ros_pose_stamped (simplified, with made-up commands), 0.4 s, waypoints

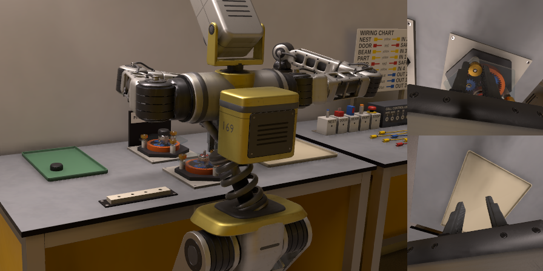R 318 -394 1021, 0 0 -100, 79 61 0, 40. L 326 -139 919, 0 0 -100, -100 -9 0, 24. Base. Camera -1111 825 1409, 82 -52 -25, -53 -85 4
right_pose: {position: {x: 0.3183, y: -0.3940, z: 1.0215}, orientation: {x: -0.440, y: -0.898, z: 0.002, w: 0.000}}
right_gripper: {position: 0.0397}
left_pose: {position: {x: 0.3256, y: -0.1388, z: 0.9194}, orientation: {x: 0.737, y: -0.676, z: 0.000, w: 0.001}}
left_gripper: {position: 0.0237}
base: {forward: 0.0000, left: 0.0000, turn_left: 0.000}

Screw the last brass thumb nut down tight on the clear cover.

right_pose: {position: {x: 0.3186, y: -0.3937, z: 1.0219}, orientation: {x: -0.440, y: -0.898, z: 0.002, w: 0.000}}
left_pose: {position: {x: 0.3255, y: -0.1389, z: 0.9196}, orientation: {x: 0.731, y: -0.682, z: -0.001, w: 0.000}}
left_gripper: {position: 0.0387}
